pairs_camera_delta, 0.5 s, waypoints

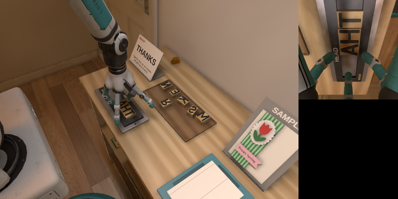R -100 3 793, 2 69 73, -93 -26 27, 136, tips 0 -119 127, 111 -36 129, 21 28 147, -44 61 150, -34 -11 147. Base. Camera 630, -2 -69 -72

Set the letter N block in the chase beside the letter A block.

position x=+77 y=-44 z=+21 rotation rx=-0.1 ry=+0.3 rz=+0.4 grip=-9 thumb thumb_x=+0 thumb_y=+0 thumb_z=+0 index index_x=+0 index_y=+0 index_z=+0 middle middle_x=+0 middle_y=+0 middle_z=+0 ring ring_x=+8 ring_y=-11 ring_z=+1 little little_x=+0 little_y=+0 little_z=+0 | base forward=+0 left=+0 turn_left=+0.0
